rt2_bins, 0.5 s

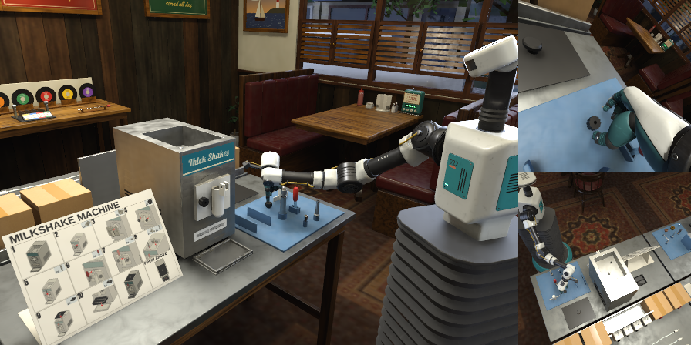R 377 -679 57, 0 0 -100, -50 -87 0, 29, tips 15 17 125, 15 78 126, 7 44 74, -10 40 66, -21 40 59. Base. Camera 901 741 759, -29 -88 -36, -95 30 3

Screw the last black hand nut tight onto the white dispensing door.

0 127 128 105 128 128 128 178 128 128 128 128 128 128 128 128 128 128 128 128 128 128 128 128 128 128
